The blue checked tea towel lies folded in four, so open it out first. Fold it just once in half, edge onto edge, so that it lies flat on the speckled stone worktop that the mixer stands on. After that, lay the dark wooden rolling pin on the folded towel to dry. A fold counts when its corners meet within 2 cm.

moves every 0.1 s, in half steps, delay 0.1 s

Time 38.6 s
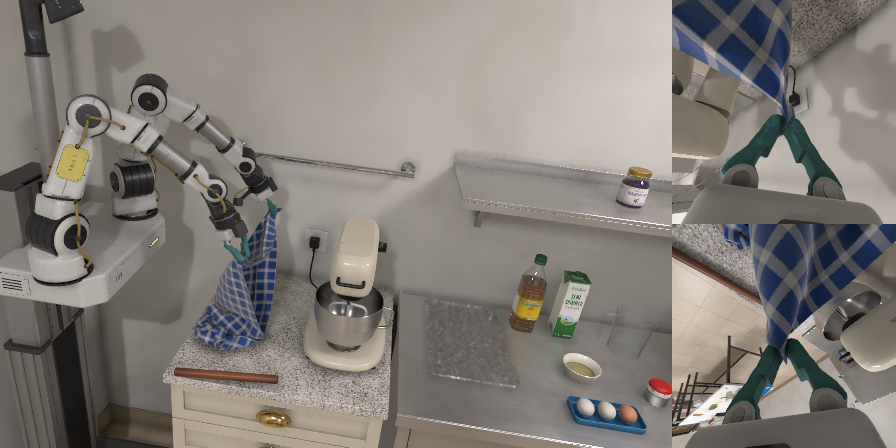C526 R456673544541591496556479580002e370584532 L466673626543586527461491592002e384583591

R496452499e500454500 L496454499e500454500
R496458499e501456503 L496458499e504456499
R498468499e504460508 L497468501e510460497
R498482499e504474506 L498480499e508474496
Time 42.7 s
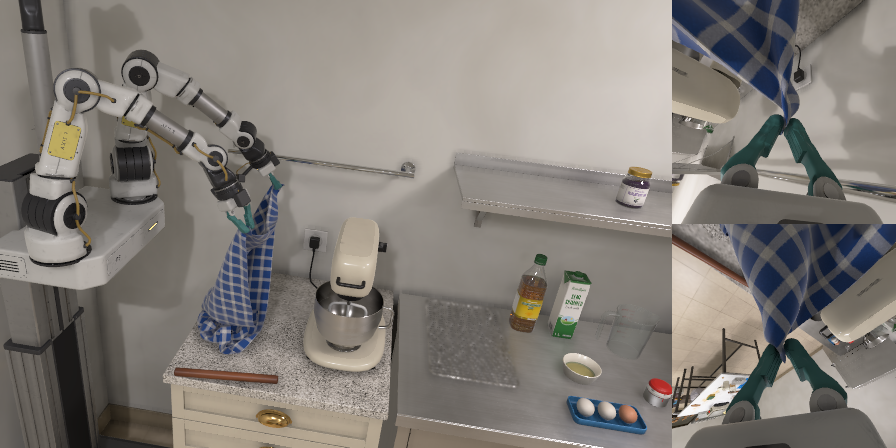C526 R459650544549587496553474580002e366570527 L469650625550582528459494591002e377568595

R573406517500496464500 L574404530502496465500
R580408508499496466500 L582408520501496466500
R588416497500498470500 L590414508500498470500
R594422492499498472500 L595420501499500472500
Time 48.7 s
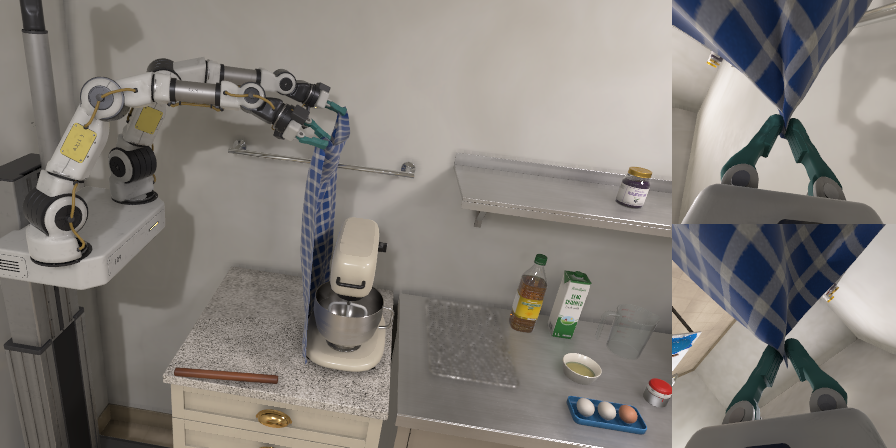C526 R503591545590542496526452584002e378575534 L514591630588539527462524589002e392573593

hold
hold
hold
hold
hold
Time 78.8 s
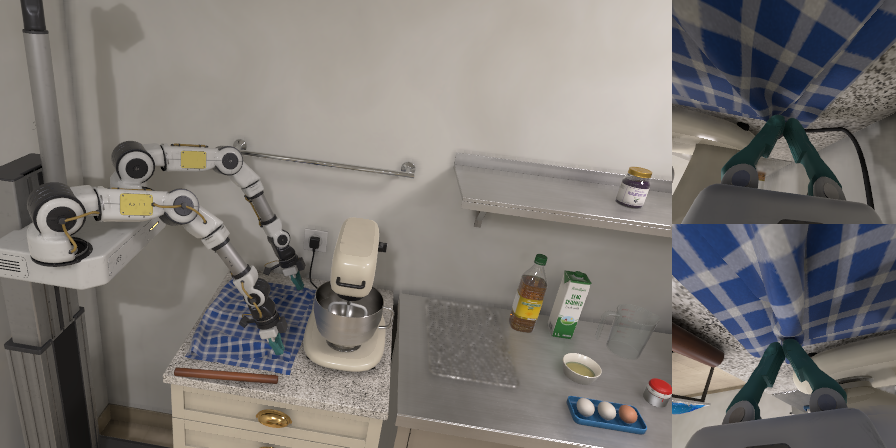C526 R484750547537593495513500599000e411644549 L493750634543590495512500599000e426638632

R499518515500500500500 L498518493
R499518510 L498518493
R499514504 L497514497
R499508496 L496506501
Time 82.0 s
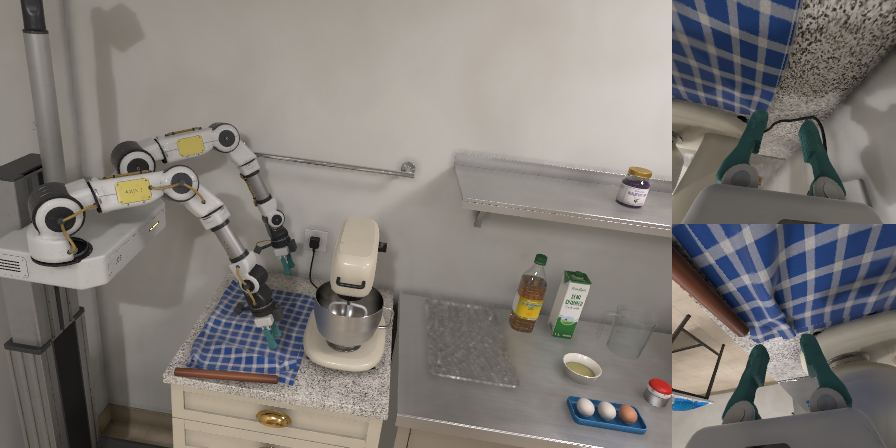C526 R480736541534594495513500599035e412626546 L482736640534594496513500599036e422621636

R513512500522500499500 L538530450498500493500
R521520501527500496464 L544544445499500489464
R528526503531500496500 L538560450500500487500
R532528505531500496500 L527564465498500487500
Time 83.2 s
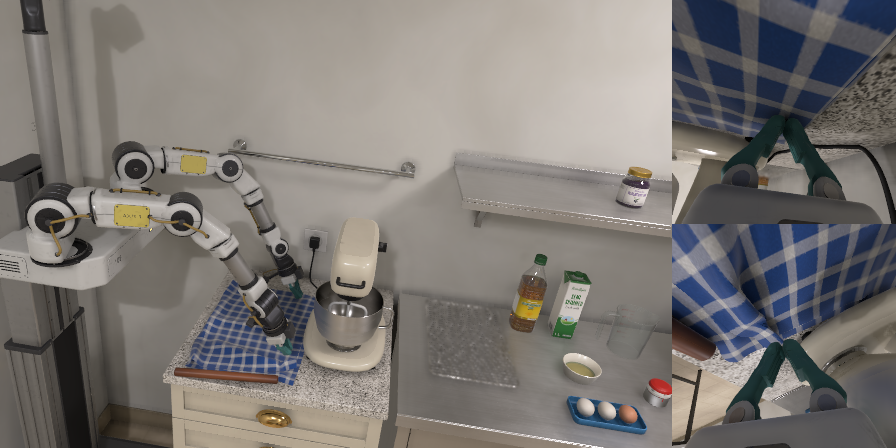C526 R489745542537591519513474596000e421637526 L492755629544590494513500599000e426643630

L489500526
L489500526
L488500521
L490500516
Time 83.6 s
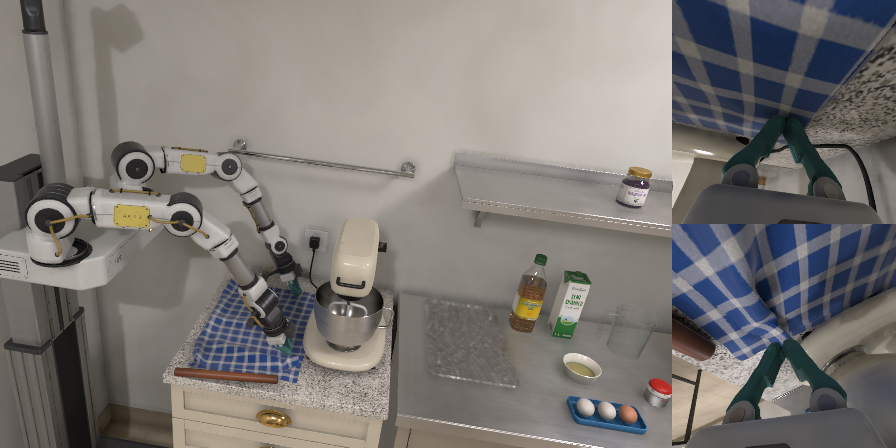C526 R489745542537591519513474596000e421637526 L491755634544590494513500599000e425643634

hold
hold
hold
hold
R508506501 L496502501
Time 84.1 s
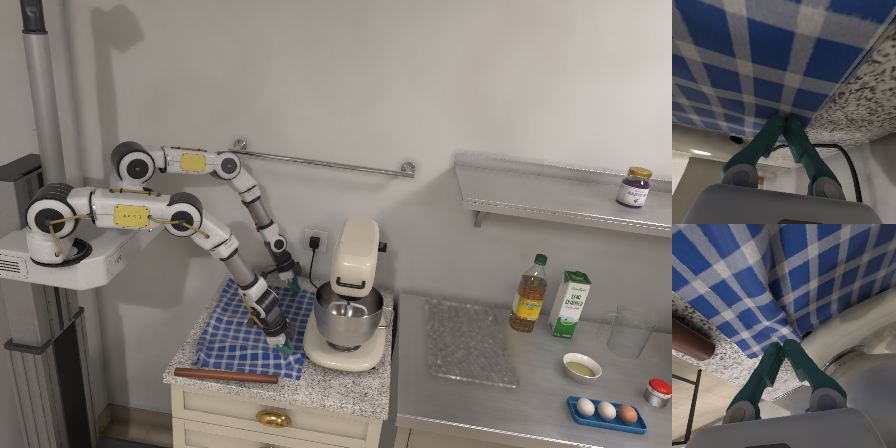C526 R489745542537591519513474596000e421637526 L490755636544590494513500599000e424643635

R518512504
R523524506
R521530507 L496504499
R513532506
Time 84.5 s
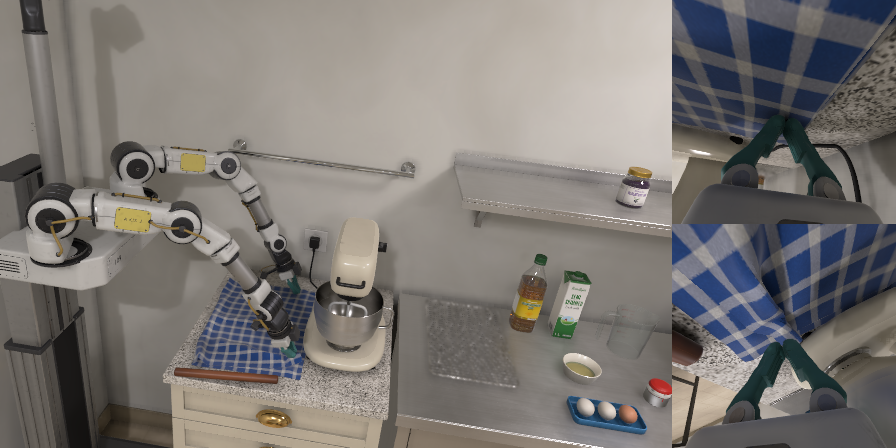C526 R493749543536591519513474596000e420643528 L490755636544590494513500599000e423643635

R507528505
R501522503
R497516501
R498508495
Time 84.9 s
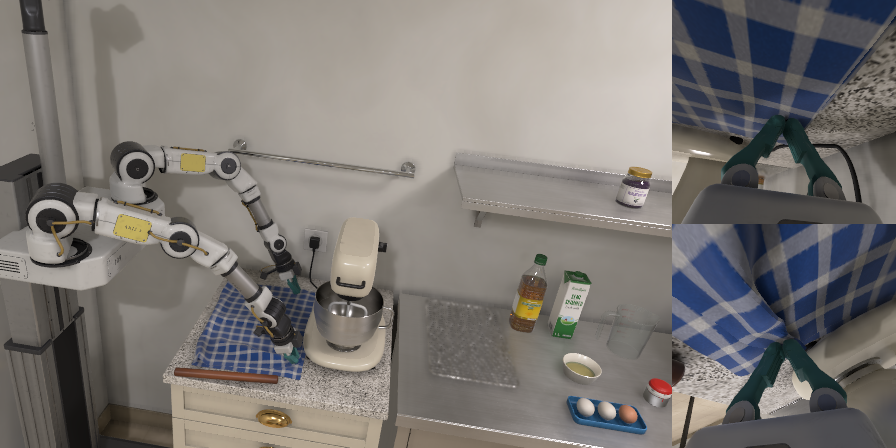C526 R495754544536591519513474596000e417654528 L490755636544590495513500599000e424643635

R498502489
R496502480
R496502473
R496502473
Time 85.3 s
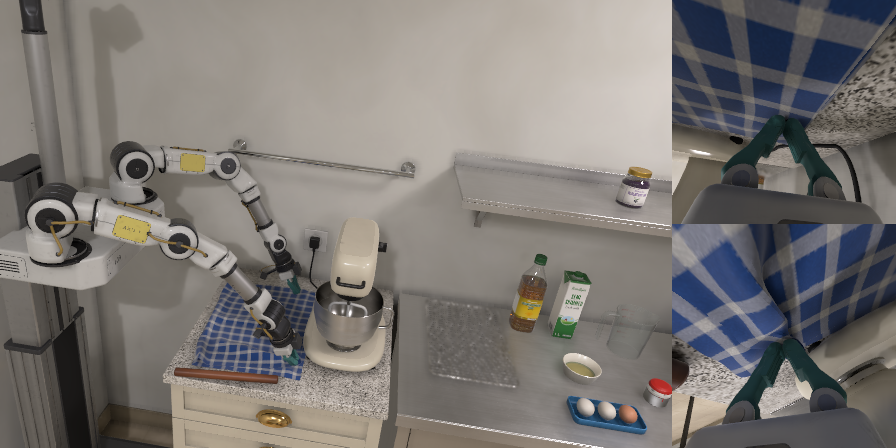C526 R494754542537591520513474596000e418654527 L490755636544590494513500599000e424643635

R495502479
R494502485
hold
hold
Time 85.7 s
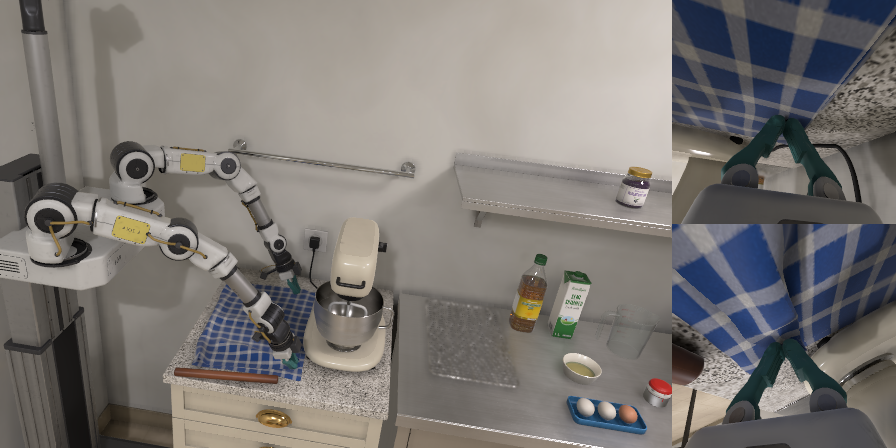C526 R494755539537591520513474596000e418653525 L490755636544590494513500599000e424643635

hold
R497502490
R500502483
R500502475
R500500470
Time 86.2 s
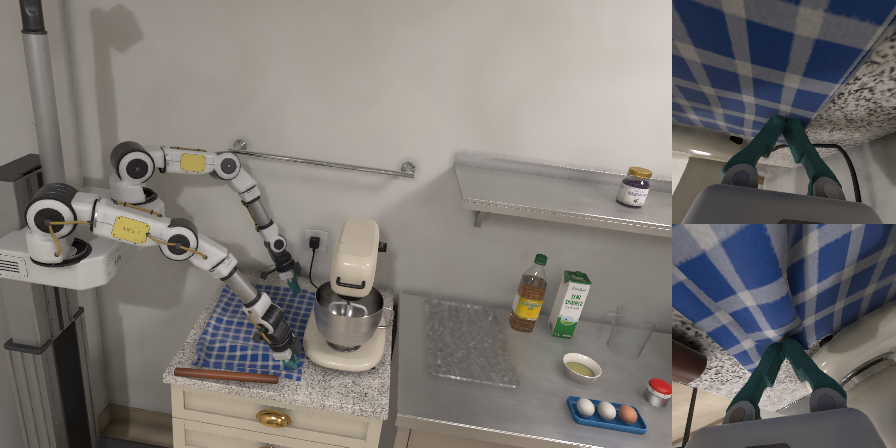C526 R494755538537591520513474596000e418653525 L490755636544590494513500599000e424643635

R498500468
R500502468
R499502472
R500502477
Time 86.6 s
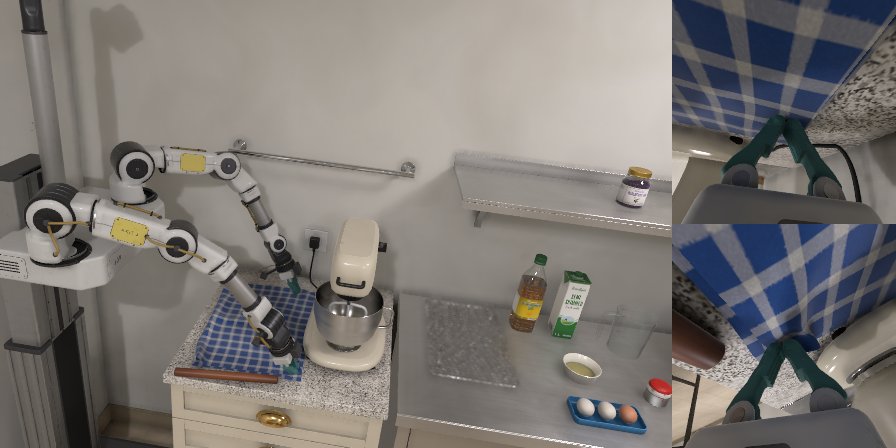C526 R495755533537591520513474596000e419653521 L490755636544590495513500599000e424643635

hold
R497498490 L496500499
R496476494 L496480499
R495454496498500499517 L498456499499500502517
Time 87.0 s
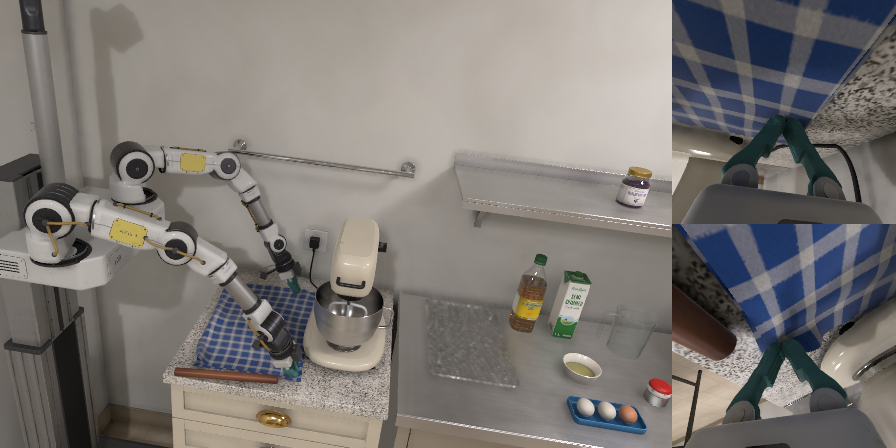C526 R495755530537591520513474596000e419653520 L490755636544590494513500599000e424643635

R491436501489500501500 L502436501501500503500
R479438499478500503534e496428560 L504434499502500505534
R465440503472500503500 L511436498502500507500
R456444506469500504522 L519440500501500509540
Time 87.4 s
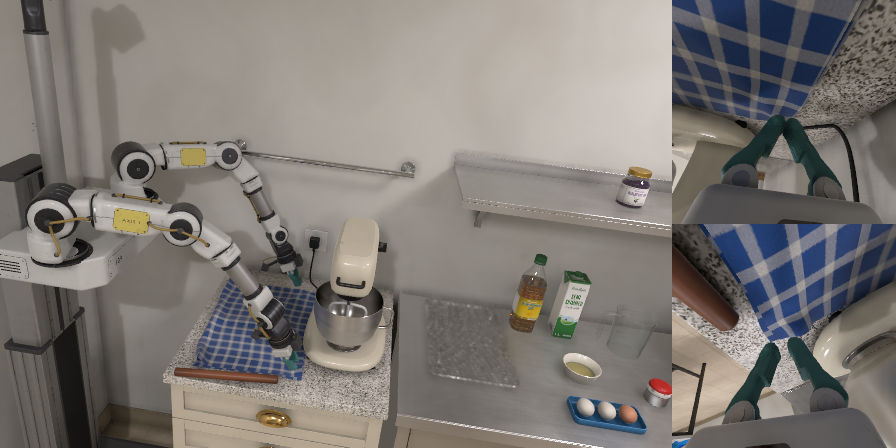C526 R494745530536592514513481597021e421640524 L491746636542590495513499599003e424633635

R454454505473500504500 L523452500499500508500
R461466503480500504500 L522464499500500506500
R474482502489500502500 L511480498
R487492500 L503490497
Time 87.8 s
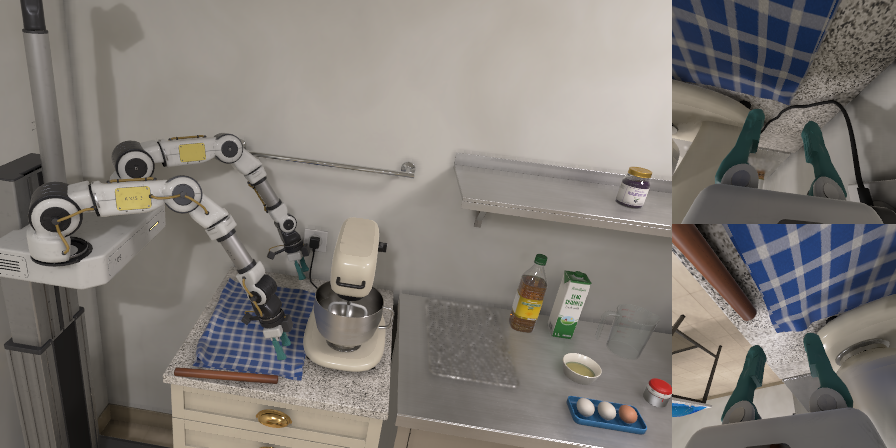C526 R486736532534594498513498599043e417628538 L495736636538593495513500599043e426627631

hold
hold
hold
R501500498500502500497 L496498501501492498500
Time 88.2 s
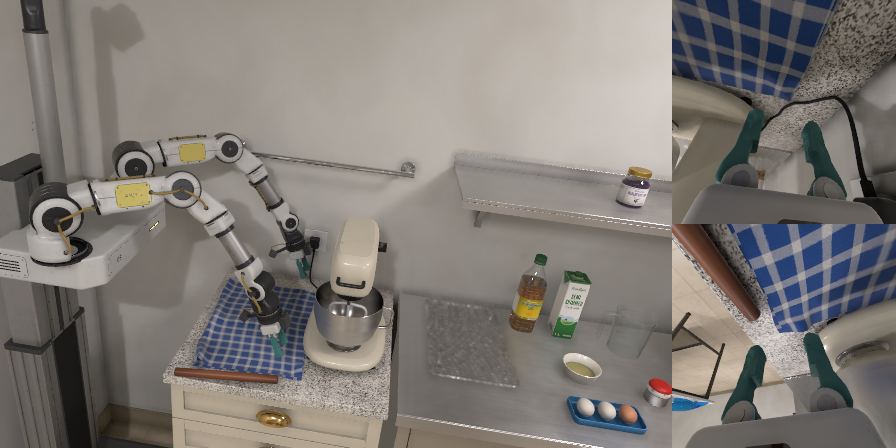C526 R485735532534594496513500599043e416627540 L496735636537593495513500599043e426627630

R505502498503502499494 L496502501501482496500
R514506496505500498500 L497506501503472497500
R516508495507500498491 L497508501503464497500
R518510496509500499500 L497508501504460495500
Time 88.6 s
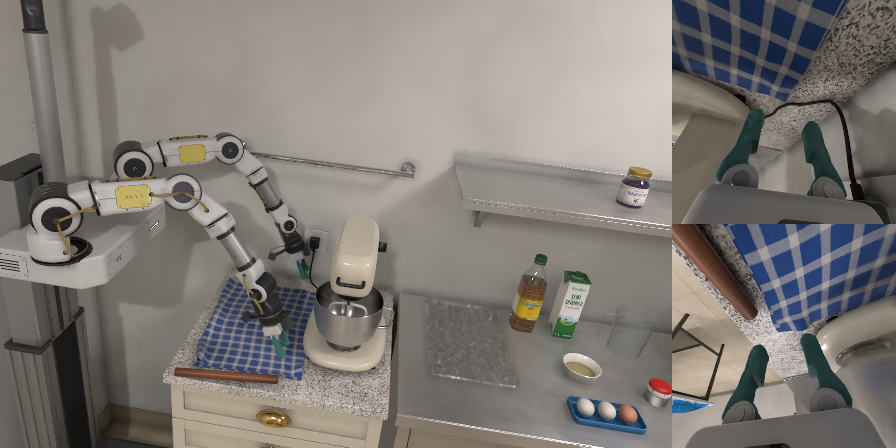C526 R487736532534594497513498599033e416629539 L496736637539592501500499600043e427626627

R518510498509500499496 L495508502504460495497
R518510498509500499500 L495508502504460495500
R515510501509500499496 L494510504504460495500
R513510498507500498500 L495510502505460493500
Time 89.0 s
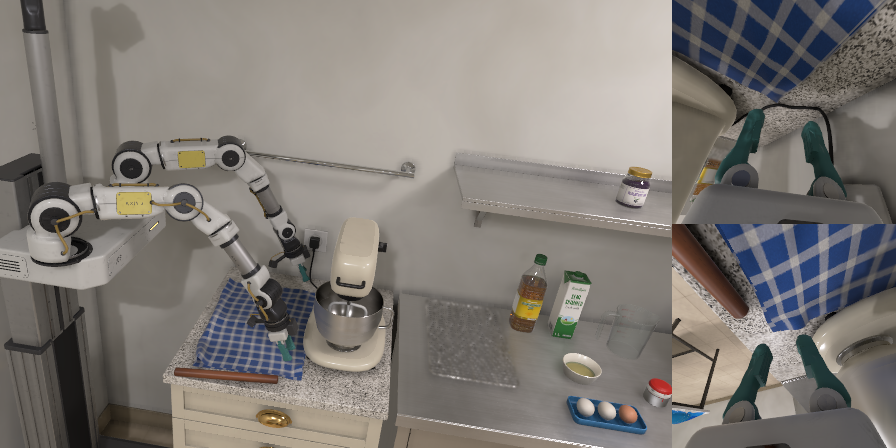C526 R491739532534594502514492599025e418633535 L495739637540591514473498596041e431627617

R513512498507500498495 L495512502504462495500
R513512498509500499500 L495512502506460496500
R513512500509500499496 L495512502506460496500
R511512499509500499500 L496512501504460495500
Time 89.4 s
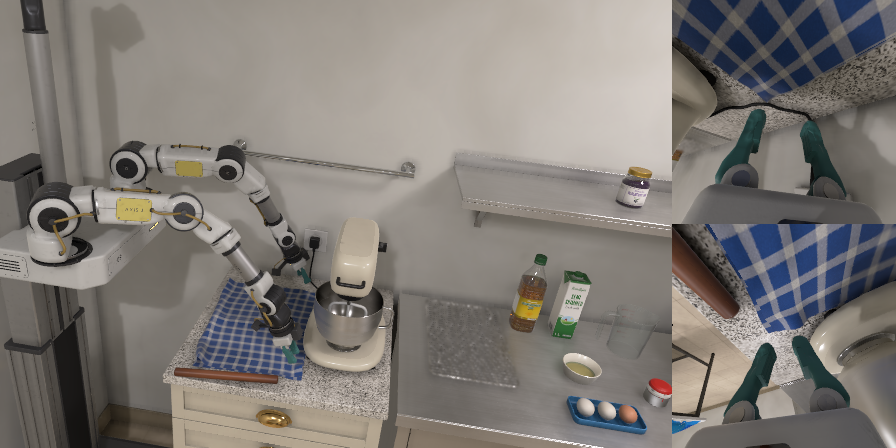C526 R494742532535593507513487598016e419637531 L495741639537589526448497586040e433631605

R511512499507500498496 L495512502504460495497
R509512499508500496500 L493512502504460495500
R508512501508500496497 L493512502506460494496
R506514502509500499500 L496512501506460494500
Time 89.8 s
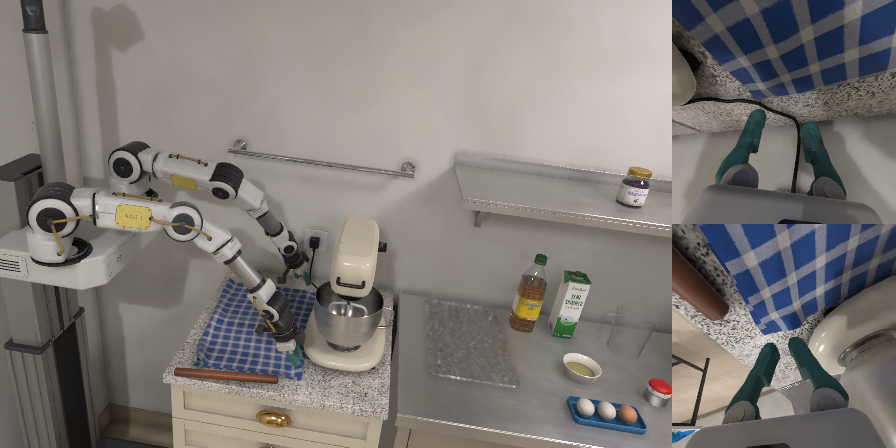C526 R497744532536593512513482598007e420642528 L494744639532587537427497569040e433640592

R506514500509500499500 L496514501504460495500
R504514501509500499500 L494514500504462495500
R504514501507500498494 L494514500504462495500
R506514502507500498500 L494516500504468495500
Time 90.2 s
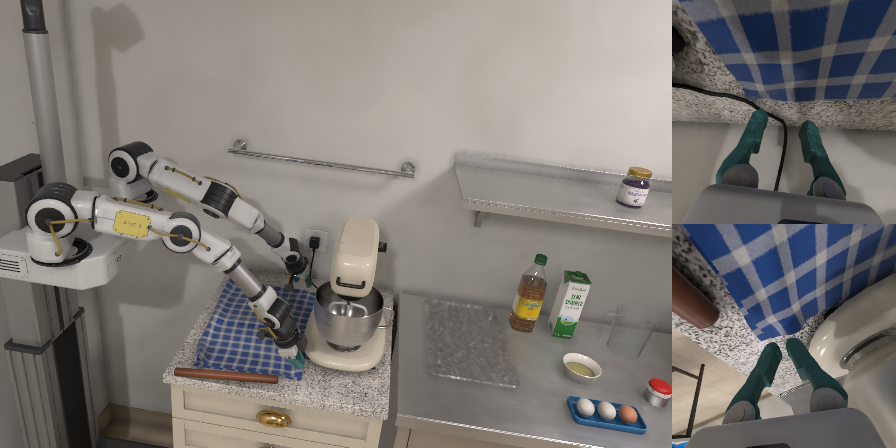C526 R498748532536592517513477596002e420648524 L494747640523585547412498547036e429651585

R504518501 L496518501503474497500
R502522501 L496522501
R501524503 L496524501501494498500
R499520504 L496520499
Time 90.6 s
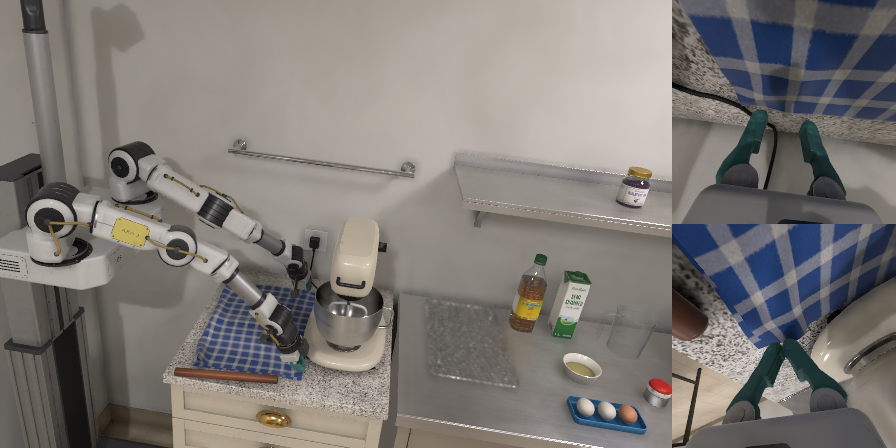C526 R500752533537591519513475596000e418656522 L494752640517584551406499533036e427660586

R497514503 L496514499
R495506502 L496506499
R494502500 L496502499500500500497
hold
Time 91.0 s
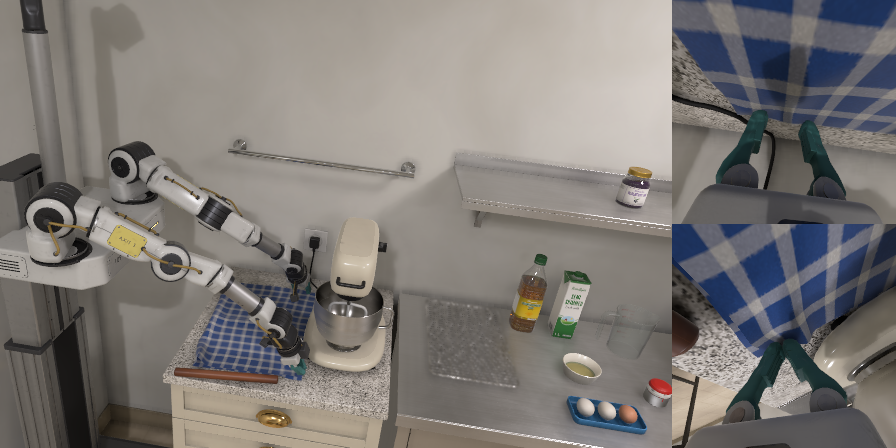C526 R500755534537591519513475596000e414665519 L494754639518584551406500533036e426663588

L497500501
hold
L498500499500500500496
L498500499
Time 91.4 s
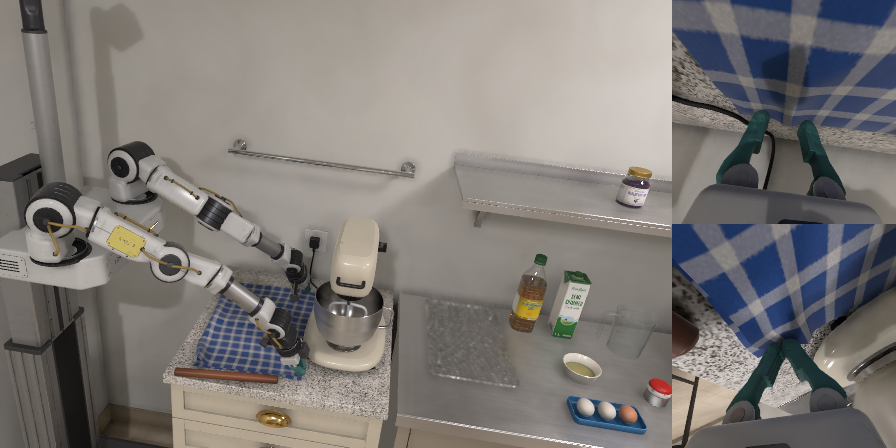C526 R500755534537591519513475596000e414666519 L494754640518584551405500533029e426664589

hold
hold
R495500496 L496500501500500500495
R493500491
R492500487 L493500502500502500496
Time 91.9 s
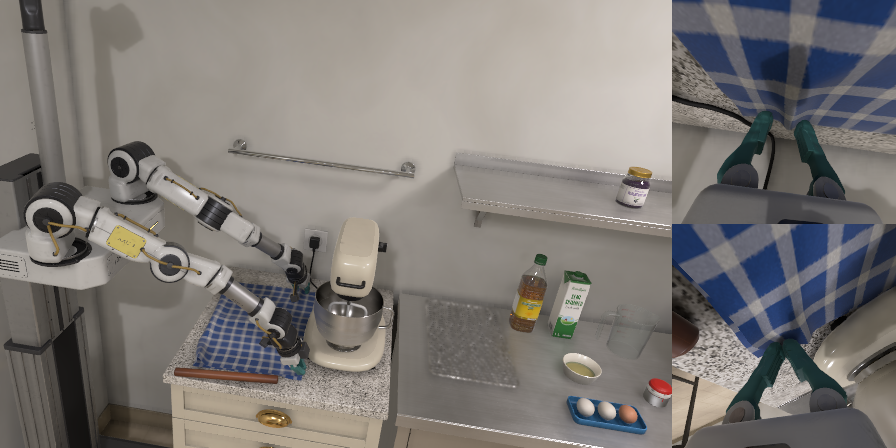C526 R500755534537591519513475596000e414666519 L494754640518584552405500533024e426664589

R492500487 L491500501
R493500485 L491500501500500500500
R491500484 L491500501
R492500487
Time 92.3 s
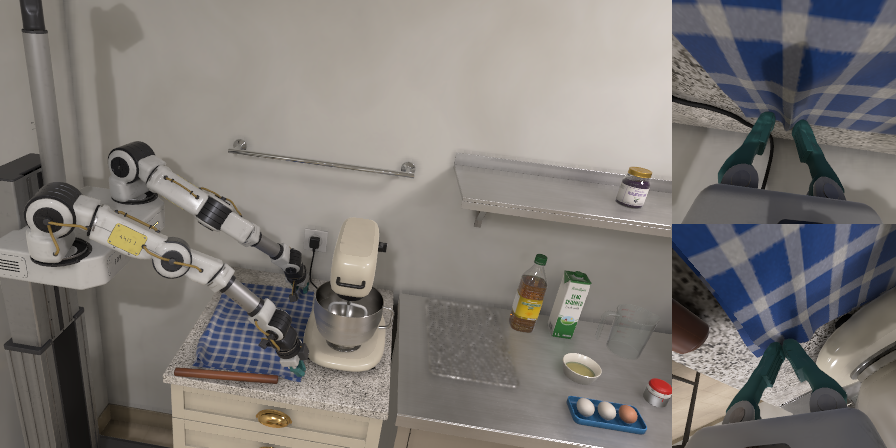C526 R500755532537591519513474596000e416663520 L493754640518584551406500533020e426663588

R493500491 L493500502
R494490494 L495488502
R495472496 L495468502
R494454500496500501512 L498452499497506501506e509460474
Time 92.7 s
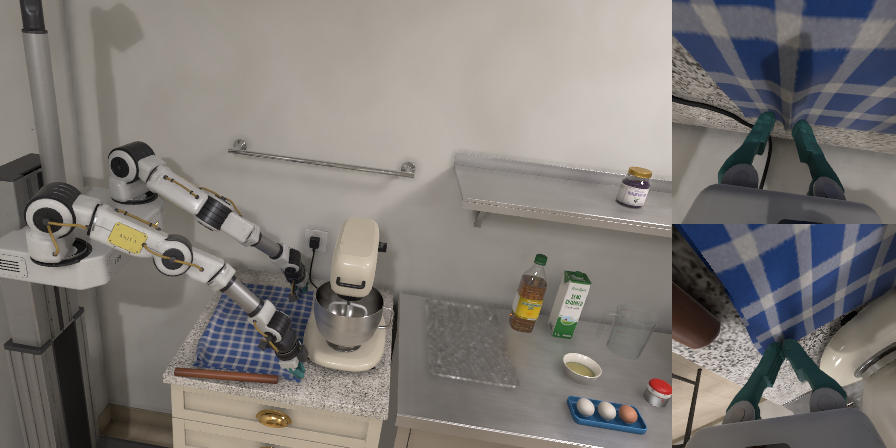C526 R499754530537591519513475596000e417660520 L492754640518584551406500533020e426662587

R487446500489500501500 L498448495495518502500e516442478
R477448500482500502524 L494452492492526504511e517432487
R465452503478498503500 L493458489492530506500e518426502
R454456505477500505531 L492462487492532506506
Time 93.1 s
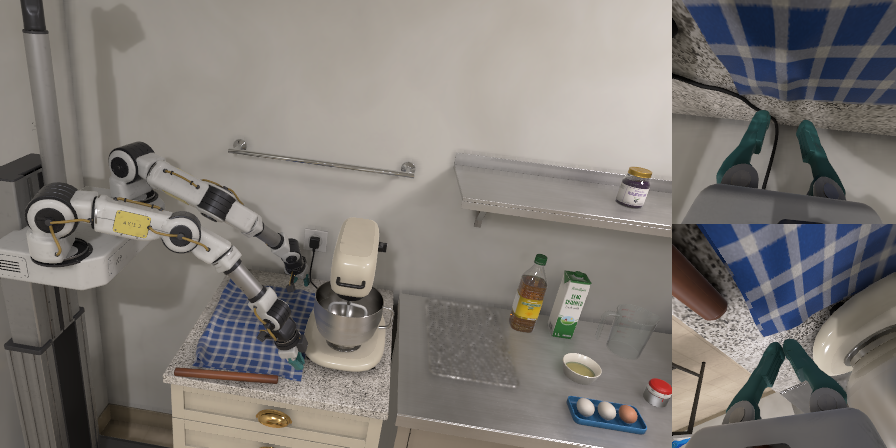C526 R498746530537592514513480597006e420645525 L492745640522586547409500542031e429651582

R443460506477500505500 L491468482492532506500
R441466505480500504507 L491474482492530506500
R448476503482500502500 L491482482492524506500
R461484503489500502500 L494488487495516502500
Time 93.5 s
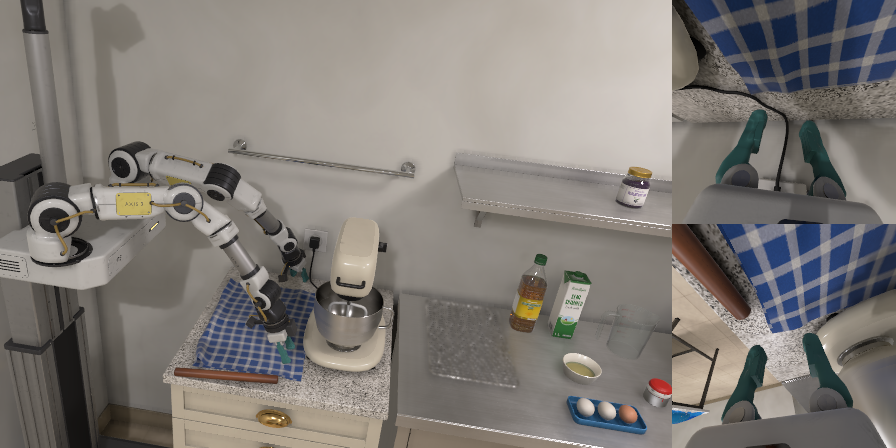C526 R489738531535594501513495599043e418631535 L491739637527589537420499560037e432636586

R477492500493500502500 L496494492497508501500
L497496497500502500503
R497500497
hold
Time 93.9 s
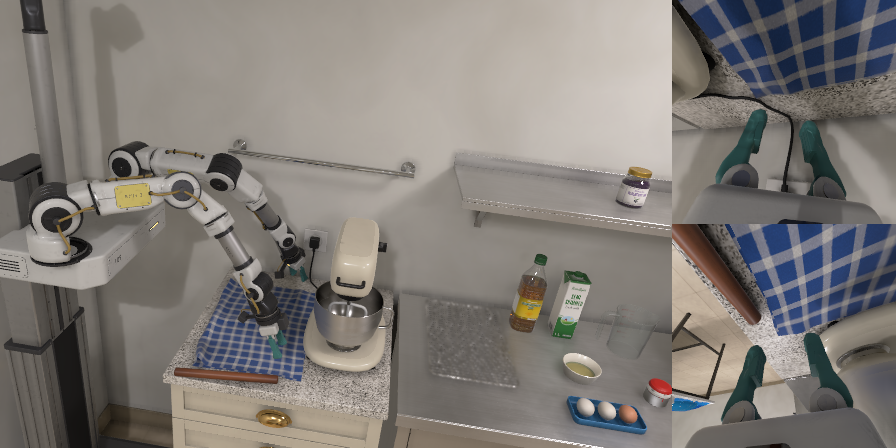C526 R484736532534594496513500599043e416627540 L490738635529590533425500566037e432632589

hold
hold
hold
hold
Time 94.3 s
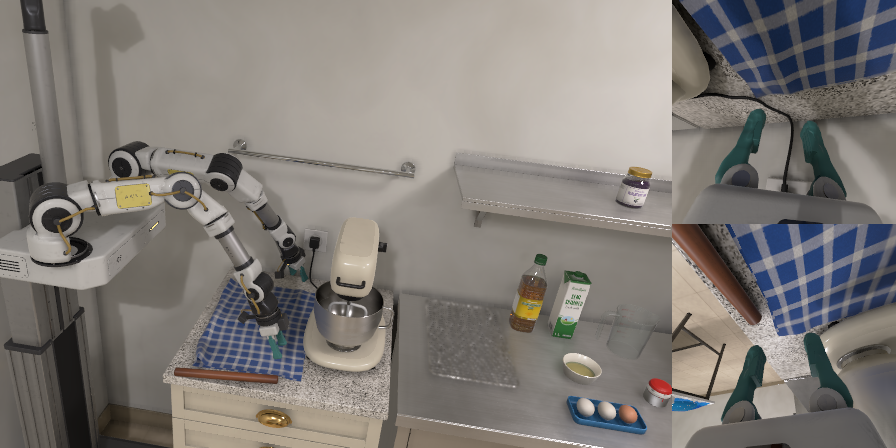C526 R484737532534594495513500599043e416628540 L490738635529590533425500566040e432632589

R484500503501500503500 L486500497499508504500
R469504510501500504505 L470502496497516508506
R450506517501500509500 L453504496496524511500
R438506521501500511509e488488521 L442504495495530515504
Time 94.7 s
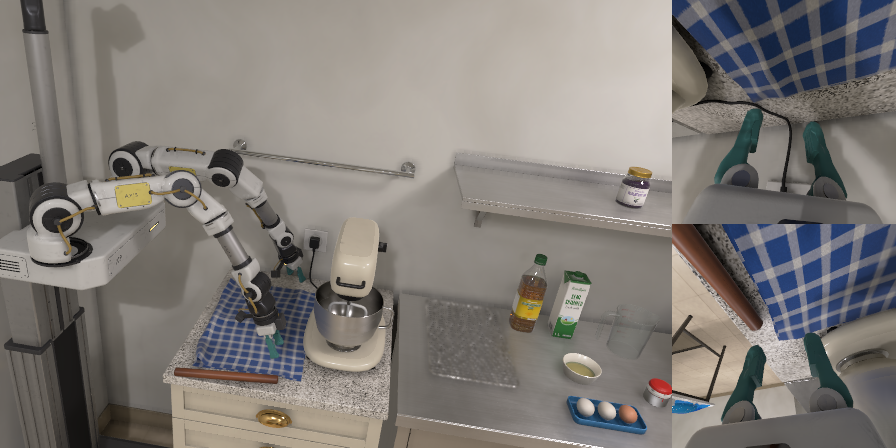C526 R481737533532595496513500599043e415627540 L487739635528591530429498571046e432630591

R433506523502500513500e486486523 L437506493492534516500
R433508523502500513509 L435506492492534516504
R433510523502500513500 L435506492492536516500
R433510521502500513504 L436506490494536517504
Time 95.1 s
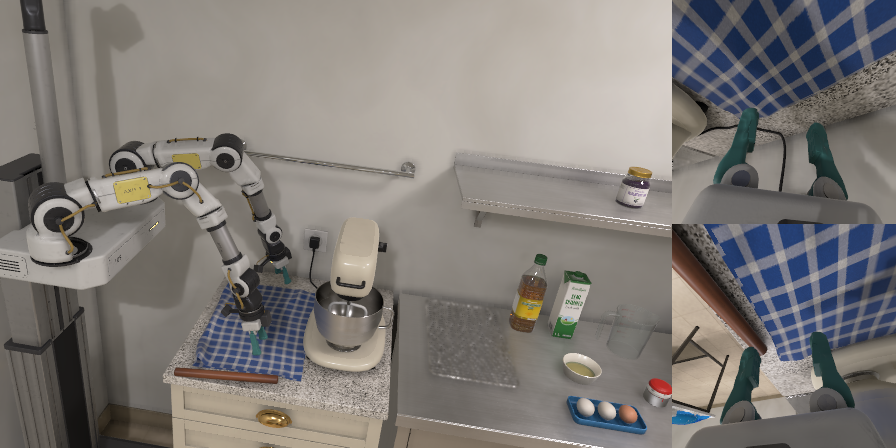C526 R468739538524597497513500599055e413623544 L475740634524595521447495585054e432622602

R433510523502500513500 L435506492494536517500
R433508523502500513503 L435506492492534516504
R433508523502500513500 L435504492492534516500
R433508523502500513504 L435506492492534516504
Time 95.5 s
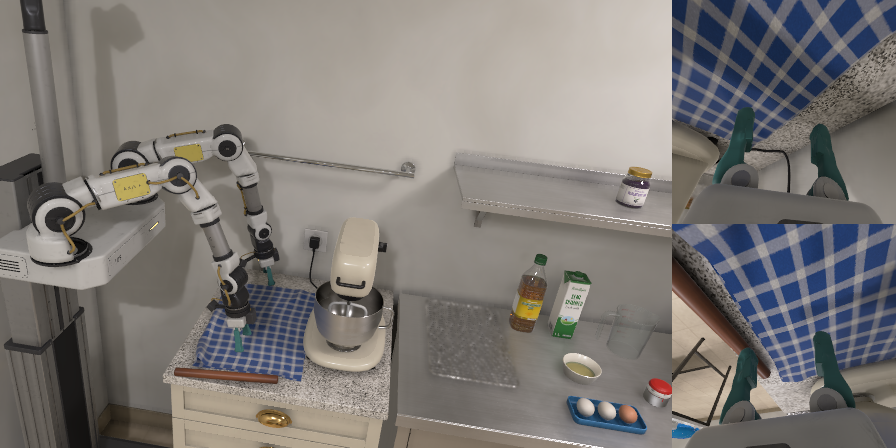C526 R455741543516599498513500599062e411621547 L463741632518598512470494595062e430617613

R433508521502500513500 L435506492494536517500
R433508521502500513504 L435506492494534517504
R431508523502500513500 L433506492494534517500
R433508521502500513500 L434506494493534514500
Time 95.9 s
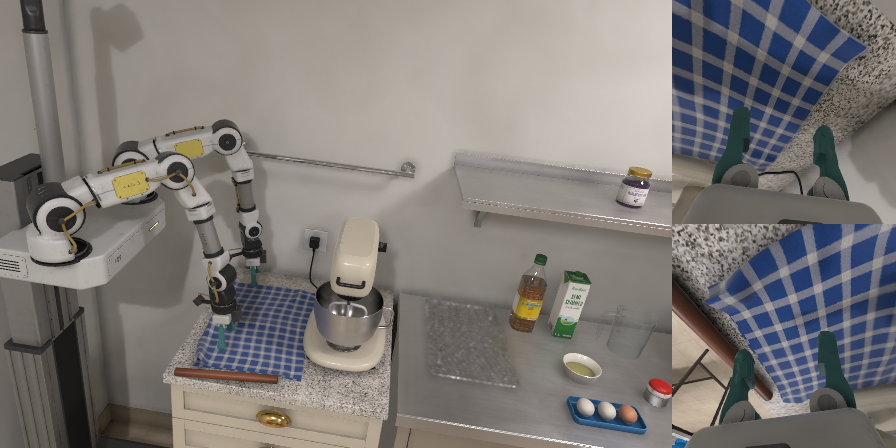C526 R443743548507600499513500599070e409619550 L451743631508600505494496600070e428615619

R443506518501500511500 L444504496494528513500
R457504515501500509500 L457502496496522511500
R474502508 L476500496497512508500
R489500501 L491500497
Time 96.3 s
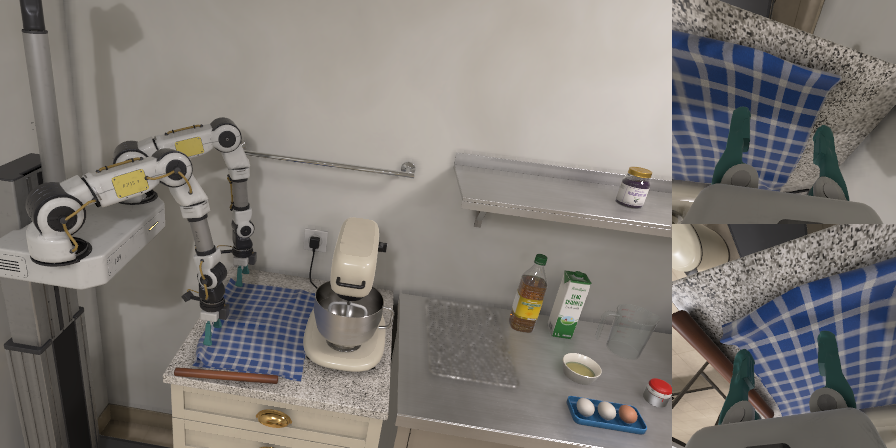C526 R433744552500600499513501599070e407618552 L441744631501600500512500599070e426615624

hold
hold
hold
R513500492500500494500 L501498479500500494500
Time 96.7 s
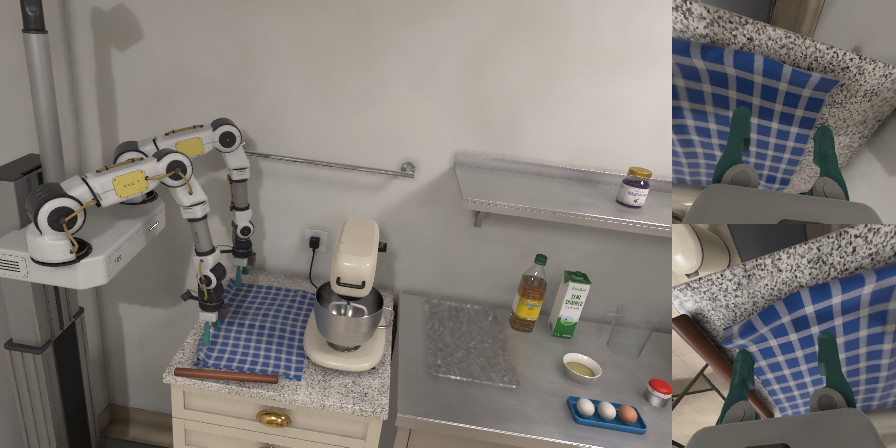C526 R433744552500600500513500599070e407618552 L441744630500600500513500599070e426615624

R528500486500500487500 L505500455500500487500
R543504479498500480500 L510504427498500480500
R547510474496500473500 L510508408496500473500
R537518473496500469500 L502516408496500469500
